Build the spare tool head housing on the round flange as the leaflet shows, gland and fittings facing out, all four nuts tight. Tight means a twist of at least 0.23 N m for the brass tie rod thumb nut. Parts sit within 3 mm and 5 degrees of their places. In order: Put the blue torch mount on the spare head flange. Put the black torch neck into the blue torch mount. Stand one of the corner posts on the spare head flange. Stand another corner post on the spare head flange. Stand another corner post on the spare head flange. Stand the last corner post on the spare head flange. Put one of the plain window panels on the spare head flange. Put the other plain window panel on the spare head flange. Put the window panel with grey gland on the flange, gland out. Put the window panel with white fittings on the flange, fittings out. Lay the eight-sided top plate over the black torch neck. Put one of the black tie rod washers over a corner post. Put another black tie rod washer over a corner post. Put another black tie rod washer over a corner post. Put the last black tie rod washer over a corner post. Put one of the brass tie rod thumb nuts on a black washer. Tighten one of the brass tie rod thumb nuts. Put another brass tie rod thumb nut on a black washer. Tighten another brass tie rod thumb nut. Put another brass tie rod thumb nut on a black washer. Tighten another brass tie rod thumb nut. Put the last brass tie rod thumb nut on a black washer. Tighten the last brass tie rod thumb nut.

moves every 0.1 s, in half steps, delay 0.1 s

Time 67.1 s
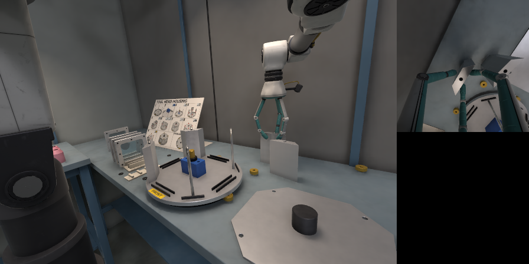C514 R566551416500600500430500428034t500476701i520512700m480512700e549461329

Rt500517497i502500499m498500499
Rt500520495i503498499m497498499
Rt500521493i503493499m497493498
Rt500523491i503488499m497488498
Rt500523491i503483498m497483498
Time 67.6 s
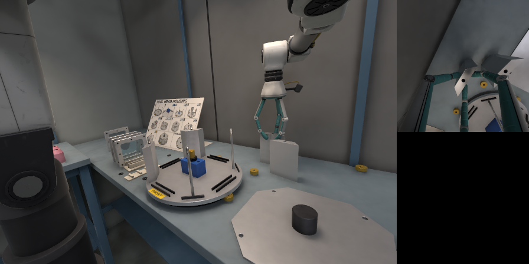C514 R566552416500600500430500428029t500488701i519517700m481517699e549461329

Rt500523491i501481498m499481498
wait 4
R496494500
hold
hold
R496486500
R496476500
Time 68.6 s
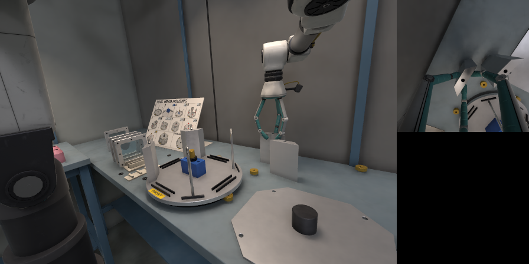C514 R566551416500600500430500428028t500487701i519515700m481515699e549461329

R488462494500494500500
R480448490500484500500
R472434483500464500500
R468426481500446500500
R466422481500430500500
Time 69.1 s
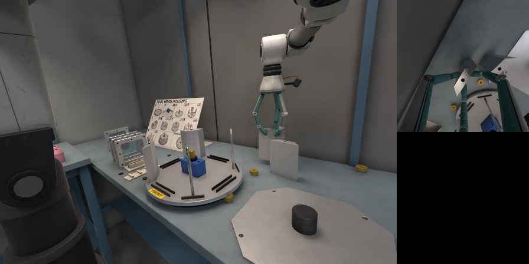C514 R564546415500600500435500424028t500487701i519515700m481515699e550457327

R464424481498420500500
R464424483498416502500
R462426481498414502500
R462426481500414502500
R460428481500414500500e506466478
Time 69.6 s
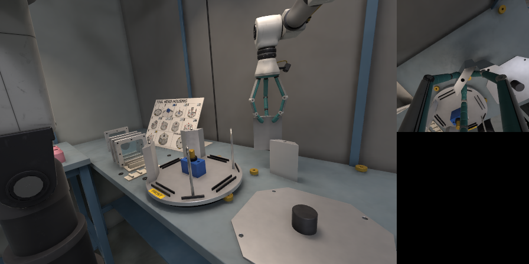C514 R558532411500600500481500402028t500487701i519515700m481515700e552451322

R458428481500414500500e504464480
R456430481500414500500
R454430481500414500500
R452432481500414502500
R450434481500414502500
